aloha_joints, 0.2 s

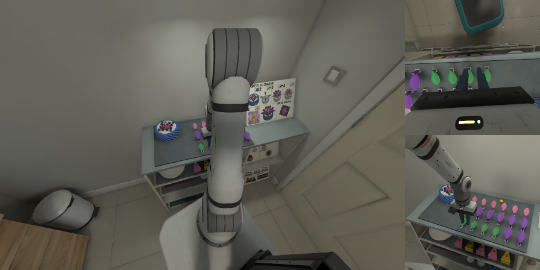R joints 29 18 130 -2 35 -14, 389 -191 113, -5 1 -100, 23 97 -1, 19. Torso joints 513. Camera -8 109 724, 58 -35 -73, -51 -86 0
[0.514, 0.322, 2.262, -0.034, 0.606, -0.250, 0.18, 0.513]

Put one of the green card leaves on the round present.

[0.419, 0.422, 2.250, -0.008, 0.518, -0.141, 0.17, 0.513]
